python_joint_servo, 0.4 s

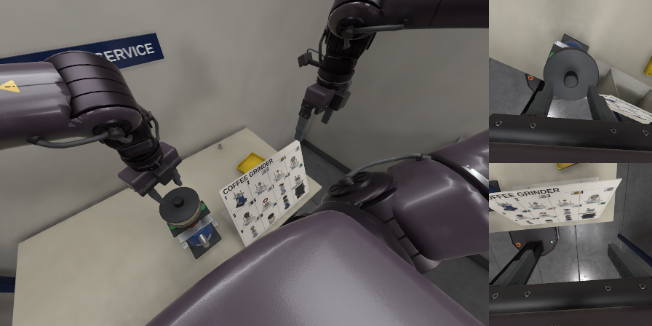R joints 28 141 -16 126 -76 47 112, 284 -427 464, 0 0 -100, 0 -100 0, 110. L joints 127 8 -108 103 -70 33 26, 404 -28 379, -1 0 -100, 37 -93 -1, 50. Torso joints 805. Base. Camera 114 -50 751, 50 -39 -77, -62 -79 0
right.servo_j([0.488, 2.462, -0.278, 2.203, -1.326, 0.819, 1.955])
right.gripper.move(0.110)
left.servo_j([2.219, 0.144, -1.878, 1.792, -1.224, 0.584, 0.453])
left.gripper.move(0.050)
torso.move(0.805)
base.move(0.000, 0.000, 0.000)

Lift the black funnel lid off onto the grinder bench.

right.servo_j([0.488, 2.463, -0.277, 2.202, -1.327, 0.821, 1.953])
left.servo_j([2.179, 0.147, -1.882, 1.819, -1.210, 0.529, 0.959])
